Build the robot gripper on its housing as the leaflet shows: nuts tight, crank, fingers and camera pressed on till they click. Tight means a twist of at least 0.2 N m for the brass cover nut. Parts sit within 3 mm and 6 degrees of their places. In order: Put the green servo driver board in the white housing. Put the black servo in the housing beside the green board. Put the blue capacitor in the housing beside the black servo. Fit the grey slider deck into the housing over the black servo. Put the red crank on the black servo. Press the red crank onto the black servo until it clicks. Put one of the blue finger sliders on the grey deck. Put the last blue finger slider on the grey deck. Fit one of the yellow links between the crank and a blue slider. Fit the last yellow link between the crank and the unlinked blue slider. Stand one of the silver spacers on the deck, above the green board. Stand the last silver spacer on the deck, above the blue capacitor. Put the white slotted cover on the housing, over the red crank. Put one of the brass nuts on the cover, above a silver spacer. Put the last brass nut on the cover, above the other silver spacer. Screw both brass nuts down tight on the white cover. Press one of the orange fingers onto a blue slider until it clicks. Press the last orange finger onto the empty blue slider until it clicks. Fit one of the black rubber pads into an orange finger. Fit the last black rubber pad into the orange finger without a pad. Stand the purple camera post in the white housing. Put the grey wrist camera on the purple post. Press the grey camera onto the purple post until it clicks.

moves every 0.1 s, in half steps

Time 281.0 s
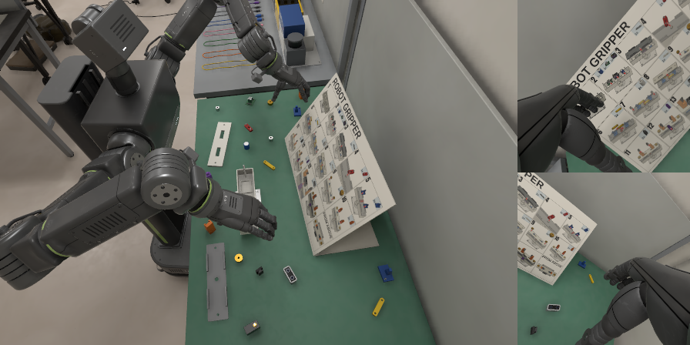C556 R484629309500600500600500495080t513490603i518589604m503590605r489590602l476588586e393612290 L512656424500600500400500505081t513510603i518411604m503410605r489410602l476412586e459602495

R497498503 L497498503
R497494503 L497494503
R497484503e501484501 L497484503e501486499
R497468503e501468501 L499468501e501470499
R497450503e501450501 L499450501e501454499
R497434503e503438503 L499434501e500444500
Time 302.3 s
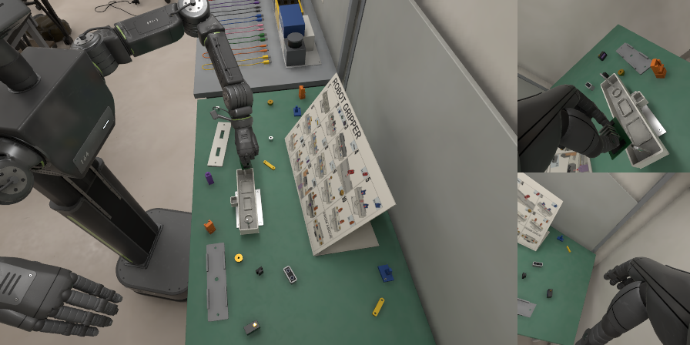C556 R433597270500600500598500482080t513490603i518589604m503590605r489590602l476588586e340580263 L475684387500600501481499598005t514474605i514450606m506462553r491464547l482465543e441612471

L491590443e532556436
L494576472
L497556489499504499500
L497534497
L497520500
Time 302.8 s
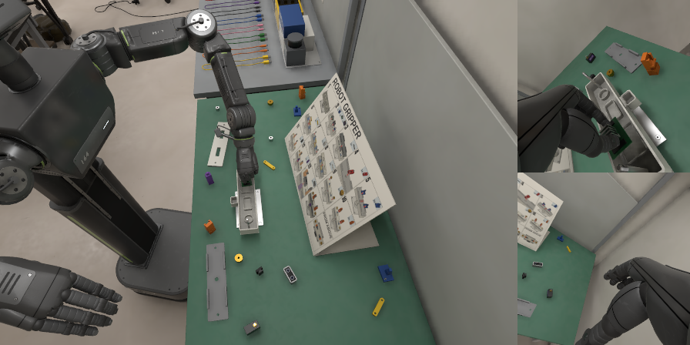C556 R433597270500600500598500482080t513490603i518589604m503590605r489590602l476588586e340580263 L474698379500600500490500600005t514474605i514450606m506462553r491464547l482465543e445620462

hold
hold
hold
hold
L494512503500508500500
L492526503501516499500
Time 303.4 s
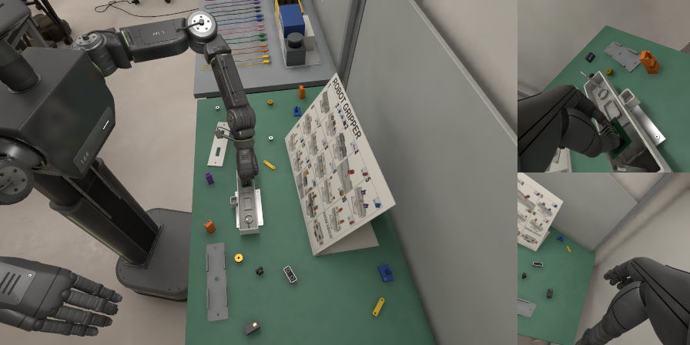C556 R433597270500600500598500482080t513490603i518589604m503590605r489590602l476588586e340580263 L474699379500600500491500600005t514474605i514450606m506462553r491464547l482465543e446621462

L492538503501518499500
L493542501
L496532501
hold
hold
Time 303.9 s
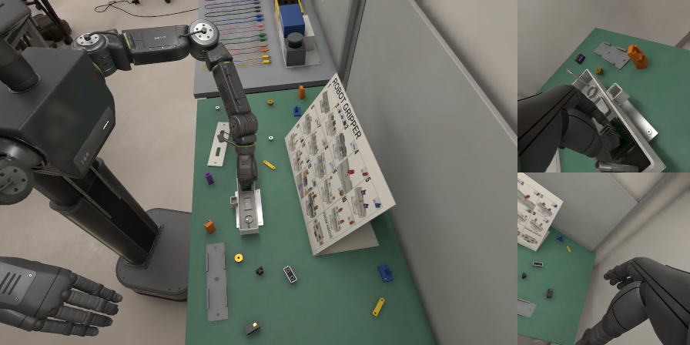C556 R433597270500600500598500482080t513490603i518589604m503590605r489590602l476588586e340580263 L473705379500600501499499600005t514474605i514450606m506462553r491464547l482465543e445627461

hold
hold
L497502503
L499506504500498500500
L499510504
L500512503
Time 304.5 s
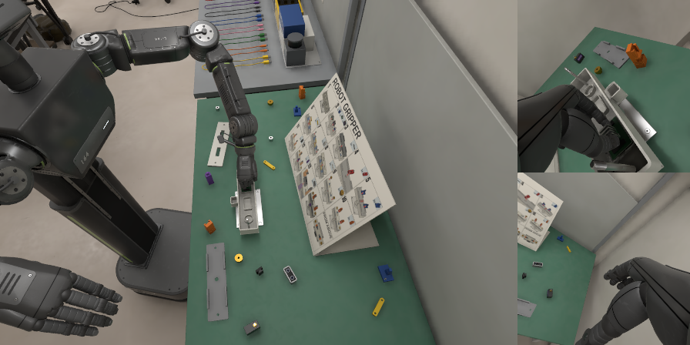C556 R433597270500600500598500482080t513490603i518589604m503590605r489590602l476588586e340580263 L473707379500600501498499600005t514474605i514450606m506462553r491464547l482465543e445628461

L499508501
hold
hold
Lt500489496
hold
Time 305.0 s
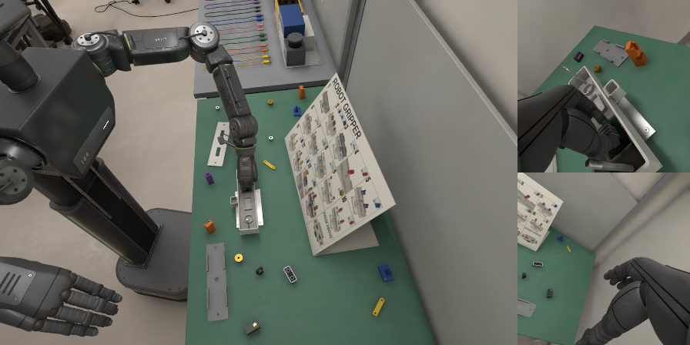C556 R433597270500600500598500482080t513490603i518589604m503590605r489590602l476588586e340580263 L473708379500600501498499600005t514474605i514450606m506462553r491464547l482465543e445628461

hold
Lt501494499i501506499
Lt501500500i500500501
Lt501501500i500499500
Lt501501500i500499499
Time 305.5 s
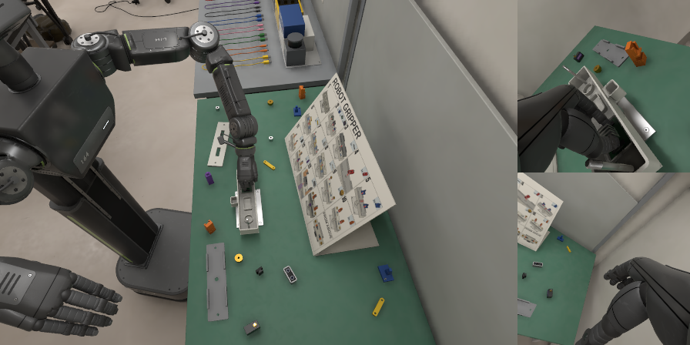C556 R433597270500600500598500482080t513490603i518589604m503590605r489590602l476588586e340580263 L473708379501600501498499600007t514475605i514449607m506462553r491464547l482465543e445628461

Lt500502500i500498499
Lt500503500i500497500
L499494501t500504500i500496500
L499486501t499501500i499497500m500501504r500500501l500501503
L499474501m500501506r500503503
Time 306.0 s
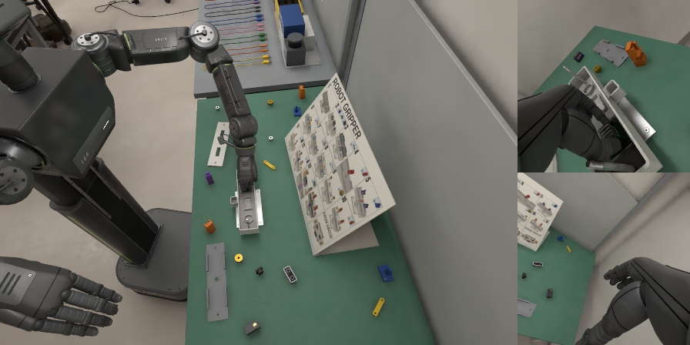C556 R433597270500600500598500482080t513490603i518589604m503590605r489590602l476588586e340580263 L473707379500600501498499600013t514479605i514444606m506463554r491464547l482465544e445628461

L497462503
L497442503m500500502r500502503l500500502e500460511
L497426503m500500502r500499504l500500502
L499412501
L499410501r500499503l500500501
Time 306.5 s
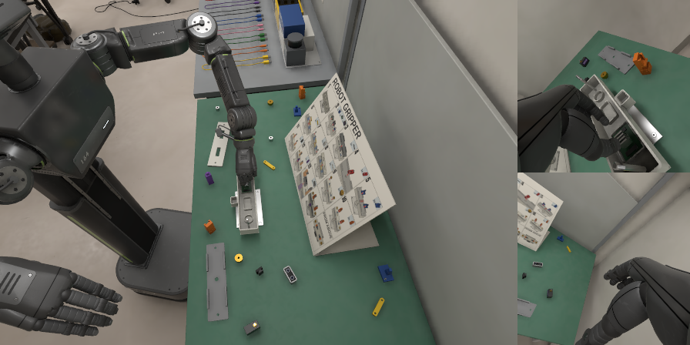C556 R433597270500600500598500482080t513490603i518589604m503590605r489590602l476588586e340580263 L473697379501600501498499600012t513478605i513444606m506463559r491466553l481466548e445621463

L507428501m499500502l500500501
L514452503
L516474501m500500502r500500501l501500501
hold
Lm500500501r500501501
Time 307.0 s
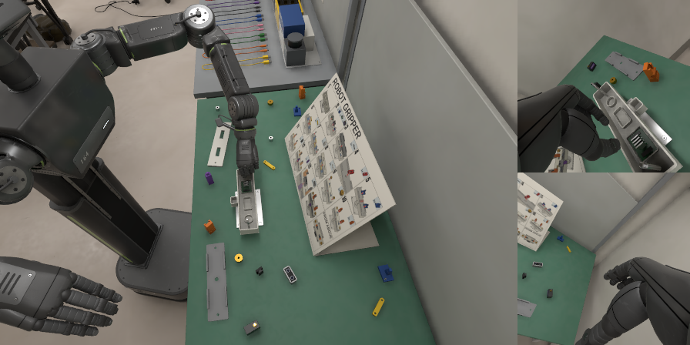C556 R433597270500600500598500482080t513490603i518589604m503590605r489590602l476588586e340580263 L475687379500600501498499600012t513478605i513444606m505464562r492466555l482466549e445617464

hold
Ll500501501
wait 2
R499500507504500499500
R501500518514502494500e497502500
R507502535531506489500e492504500
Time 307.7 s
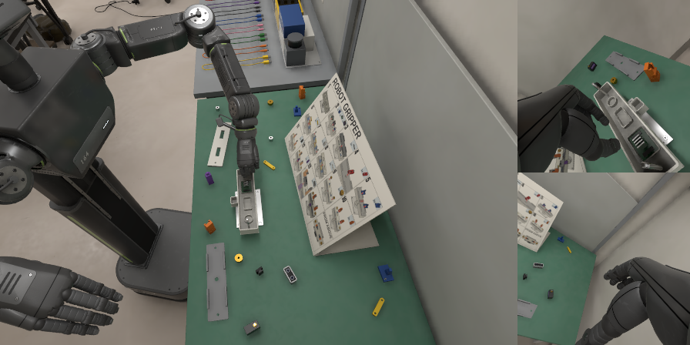C556 R433597270500600501598500482080t513490603i518589604m503590605r489590602l476588586e340580262 L476687379500600501498499600012t513478605i513444606m505464562r492467556l482467550e445617464

R513500555552512481500e484508499
R519492575578518476500e479512499
R522480589603524473500e472520497
R524460595630532471500e467526496
R526436588657542472500e465532496
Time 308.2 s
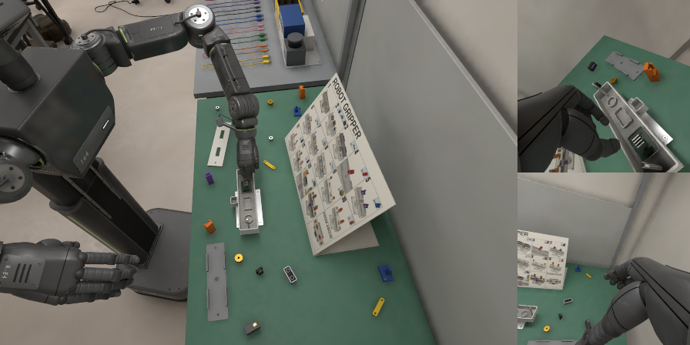C556 R437596283515590541596497472080t513490603i518589604m503590605r489590602l476588586e336583262 L476687379500600501498499600012t513478605i513444606m505464562r492467556l482467550e445617464

R527412566684552477500e460540495
R527394524711562483500e459548493
R525394469735568493500e460558492
R524420405755574505500e463562492
R519474347770578514500
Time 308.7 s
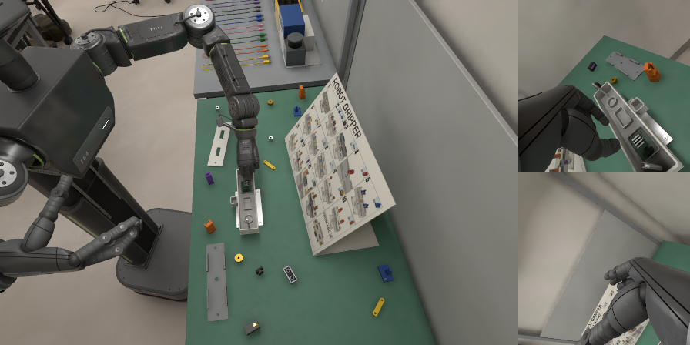C556 R444574290553479582581542459080t513490603i518589604m503590605r489590602l476588586e328591261 L475687379500600501498499600012t513478605i513444606m505464562r492467556l482467550e445617464

R509552309782582523500
R493644302784588531500e477572492
R471736333782594543500e484574490
R450812394776598557500e500578486
R452854478768594571500e535572476
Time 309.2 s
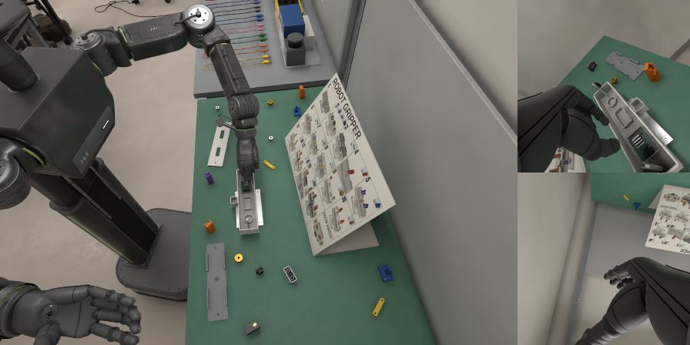C556 R444597252573458446566564539080t513490603i518589604m503590605r489590602l476588586e323604260 L476687379500600501498499600012t513478605i513444606m505464562r492467556l482467550e445617464

R492842557749580572500e590570457
R543790607719564563500e641560451
R584726631684554553500
R598672637650548547500
R593636634623546543500e668526484
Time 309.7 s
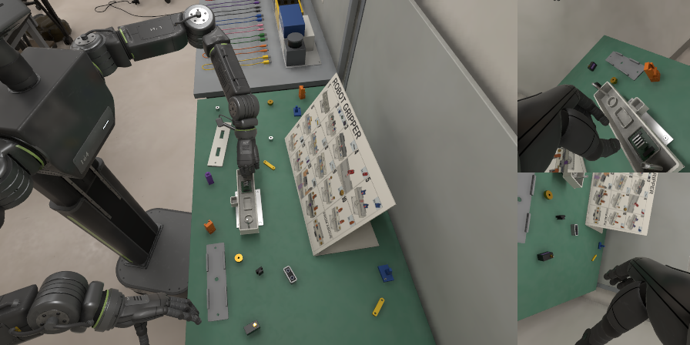C556 R448651263540571442574512566080t513490603i518589604m503590605r489590602l476588586e346615253 L476687379501600501498499600012t513478605i513444606m505464562r492467556l482467550e445618464

R580608627601542541500e651520498
R566584613581540538500e632512506
R553566595562534534500e612508512
R540548573545528528500e588504514
R527532552531520520500
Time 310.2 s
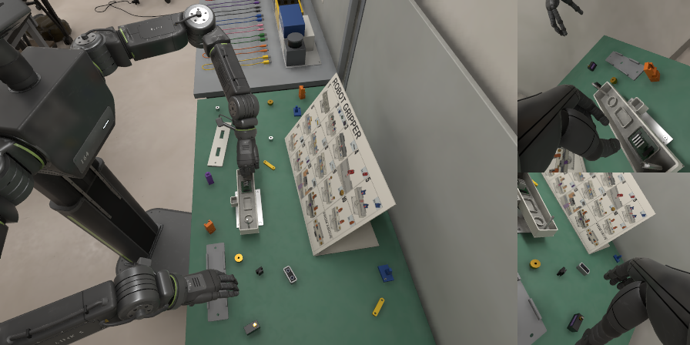C556 R462673288505600492590499544080t513490603i518589604m503590605r489590602l476588586e370618253 L476687379501600501498499600012t513478605i513444606m505464562r492467556l482467550e445617464

R516518532518512513500
R507508518
hold
hold
hold
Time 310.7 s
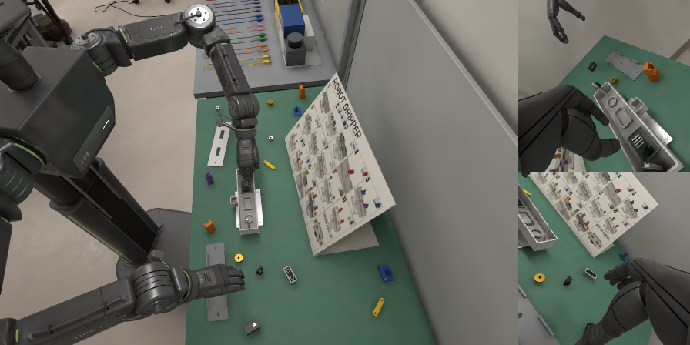C556 R464675292499600500592500539080t513490603i518589604m503590605r489590602l476588586e375618254 L476687379500600501498499600012t513478605i513444606m505464562r492467556l482467550e445617464

hold
hold
hold
R496496501
hold
hold
R497498503
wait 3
Ri499500500m500490501r500495501l500499500
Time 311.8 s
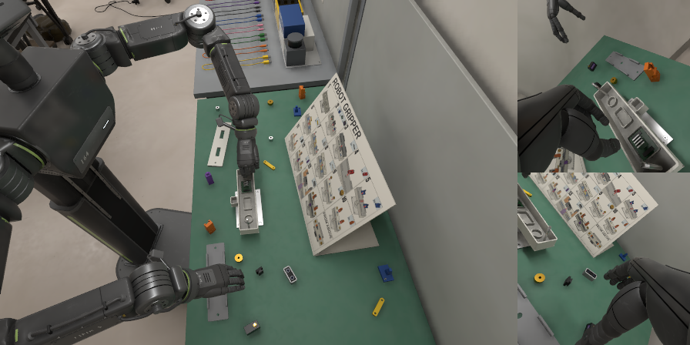C556 R463675292500600500592500539080t513490603i518589604m503590605r489590602l476588586e374618254 L476687379500600501498499600012t513478605i513444606m505464562r492467556l482467550e445617464

Ri497500500m500463490r500472498l501485506
Ri496500500m501451469r501448478l504459500
Ri496500500m502464462r502455460l506448478
Rm501485472r501477459l504465462
Rr501495476l501488469
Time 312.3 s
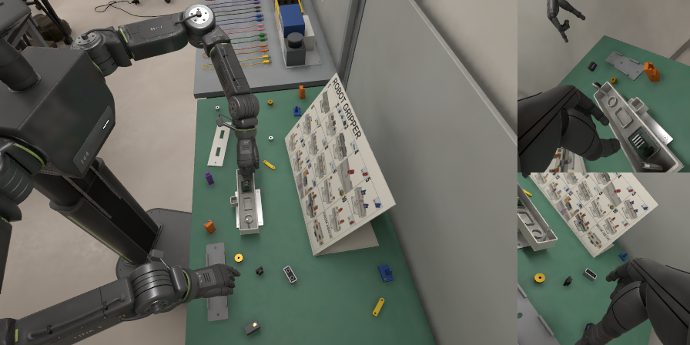C556 R463675292500600500592500539061t513490603i513589604m505539572r491535572l482537576e374618254 L476687379500600501498499600012t513478605i513444606m505464562r492467556l482467550e445617464

Rm500498494r501499494l500500485
Rm500500496r500500498l500500495
R504498496t500505501i500491501r500500498l501500496 L506492506
R515498482t500510501i500485501 L521478510500498500500
R532504462t500512501i500485501 L550462518500492500500
